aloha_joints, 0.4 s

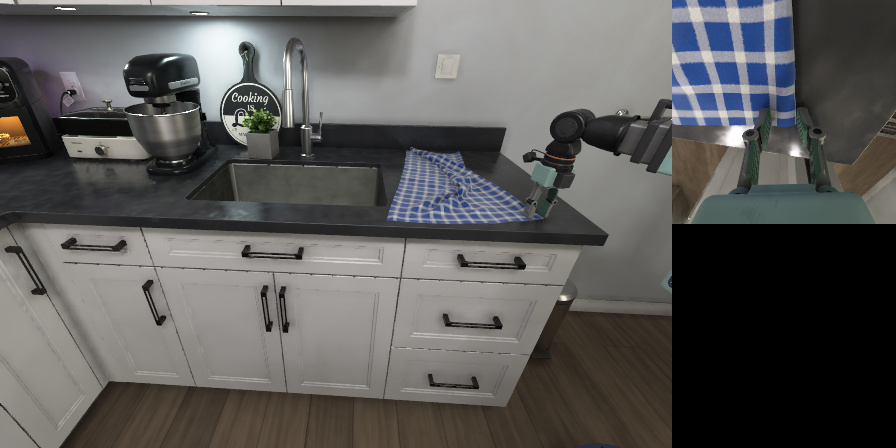R joints -39 91 11 11 0 -89 25, 432 307 930, 3 2 -100, 24 -97 -1, 34. Torso joints 656. Base. Camera -341 804 1314, 87 5 -50, 6 -100 1
[-0.681, 1.594, 0.011, 0.011, -0.008, -1.557, 0.434, 0.36, 0.656, 0.000, 0.000, 0.000]

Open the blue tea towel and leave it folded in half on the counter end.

[-0.693, 1.589, 0.014, 0.014, -0.013, -1.561, 0.446, 0.12, 0.656, 0.000, 0.000, 0.000]
